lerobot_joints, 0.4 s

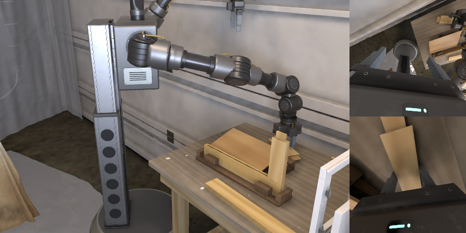R joints 80 6 -124 26 -63 26 18, 673 -268 16, 0 0 -100, 98 20 0, 56. L joints 144 1 -121 81 -72 58 164, 504 66 493, 0 0 -100, 0 -100 0, 110. Torso joints 734. Camera 120 -1552 731, 5 92 -39, 100 -6 -2
{"right_j1.pos": 79.7, "right_j2.pos": 6.0, "right_j3.pos": -124.0, "right_j4.pos": 25.6, "right_j5.pos": -63.5, "right_j6.pos": 25.7, "right_j7.pos": 17.6, "right_grip.pos": 51, "left_j1.pos": 143.9, "left_j2.pos": 0.8, "left_j3.pos": -121.3, "left_j4.pos": 81.0, "left_j5.pos": -72.0, "left_j6.pos": 57.6, "left_j7.pos": 163.9, "left_grip.pos": 100, "t1.pos": 733.6}

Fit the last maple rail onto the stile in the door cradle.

{"right_j1.pos": 85.2, "right_j2.pos": 20.1, "right_j3.pos": -107.9, "right_j4.pos": 50.5, "right_j5.pos": -67.2, "right_j6.pos": 9.3, "right_j7.pos": 25.6, "right_grip.pos": 32, "left_j1.pos": 144.0, "left_j2.pos": 0.7, "left_j3.pos": -121.2, "left_j4.pos": 81.0, "left_j5.pos": -72.0, "left_j6.pos": 57.6, "left_j7.pos": 164.0, "left_grip.pos": 100, "t1.pos": 733.6}
